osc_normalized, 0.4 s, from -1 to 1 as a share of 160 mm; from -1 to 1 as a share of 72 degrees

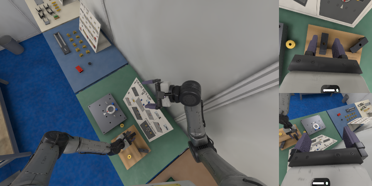R 391 -54 515, 22 85 -47, 85 6 52, 94. L 230 59 68, 38 -61 -70, -85 -53 0, 44. Base. Camera 216 -5 989, 36 -3 -93, -8 -100 0

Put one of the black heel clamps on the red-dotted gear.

[0.000, 0.000, 0.000, 0.000, 0.000, 0.000, -1.00, 0.012, -0.017, -0.028, 0.018, 0.009, -0.003, 0.06, 0.000, 0.000, 0.000]
